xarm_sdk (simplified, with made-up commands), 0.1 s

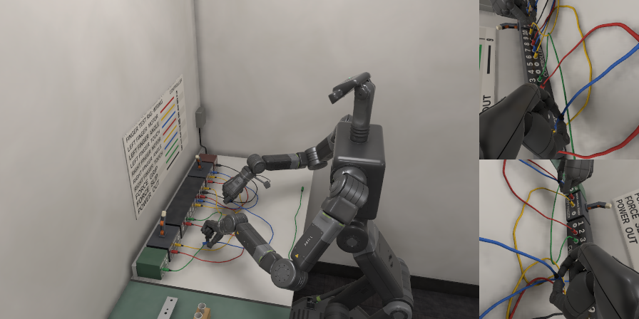R 511 -152 56, 38 -17 -91, 49 87 4, 0, tips 18 36 106, 18 57 108, 7 45 62, -10 43 56, -22 42 51. L 536 135 52, 57 30 -77, -38 92 8, 1, tips 20 -34 107, 19 -56 108, 7 -45 62, -10 -43 56, -22 -41 51. Base. Camera 80 1436 1296, 20 -83 -53, -97 -22 -1
right.set_servo_cartesian([511.3, -152.2, 55.8, 177.3, 24.4, 149.3])
right.set_gripper_position(0)
right.move_thumb(18.5, 35.8, 106.3)
right.move_index(18.4, 57.0, 107.9)
right.move_middle(6.6, 44.8, 62.3)
right.move_ring(-10.2, 43.2, 55.7)
right.move_little(-22.3, 41.9, 51.0)
left.set_servo_cartesian([536.4, 134.8, 51.7, 174.0, 39.4, -161.4])
left.set_gripper_position(12)
left.move_thumb(19.7, -34.3, 107.2)
left.move_index(18.6, -56.3, 107.6)
left.move_middle(6.5, -45.0, 62.3)
left.move_ring(-10.2, -42.9, 55.8)
left.move_little(-21.9, -41.5, 50.5)
base.move(0.0, 0.0, 0.0)

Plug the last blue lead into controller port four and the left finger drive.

right.set_servo_cartesian([541.1, -121.4, 55.4, 171.0, 29.0, 154.5])
right.set_gripper_position(3)
right.move_thumb(20.8, 55.8, 92.9)
right.move_index(22.7, 39.1, 94.9)
right.move_middle(6.6, 44.6, 61.7)
right.move_ring(-10.7, 42.8, 55.3)
right.move_little(-22.0, 41.8, 51.2)
left.set_servo_cartesian([561.7, 126.2, 51.5, 173.3, 38.9, -169.4])
left.set_gripper_position(0)
left.move_thumb(21.3, -54.8, 93.5)
left.move_index(23.2, -37.7, 94.1)
left.move_middle(6.6, -44.2, 61.9)
left.move_ring(-10.6, -42.4, 55.6)
left.move_little(-21.2, -40.6, 51.0)
base.move(0.2, 0.0, 0.0)
